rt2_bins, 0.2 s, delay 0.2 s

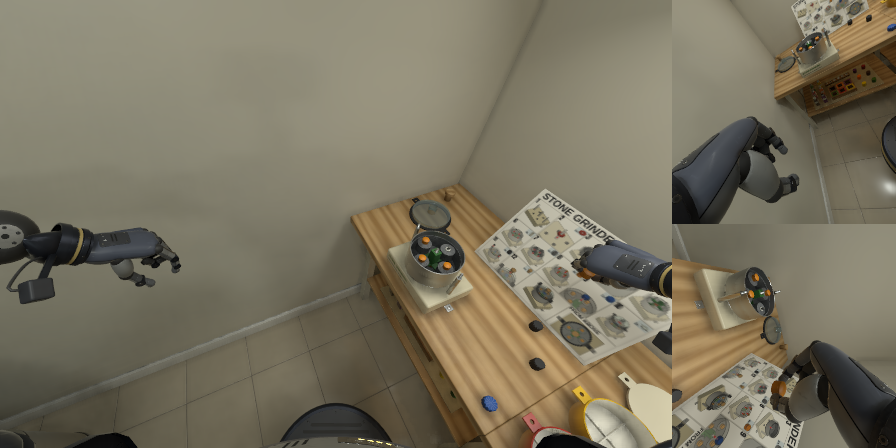R 417 -560 298, 38 -41 -83, 73 68 0, 8, tips 16 30 124, 16 61 125, 7 45 63, -10 43 56, -22 42 51. L 391 359 331, -1 -1 -100, -64 76 0, 19, tips 15 -23 124, 15 -71 125, 6 -43 74, -10 -41 66, -21 -39 60. Base. Head 0 49. Camera 129 0 789, 66 0 -75, 0 -100 0

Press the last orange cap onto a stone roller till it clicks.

0 128 128 128 128 128 128 255 128 128 128 128 128 128 128 128 128 128 128 128 128 128 128 128 128 128 128 128 128 206 128 128 128 128 128 128 128 128 128 128 128 128 128 128 128 137 128 121 128 128
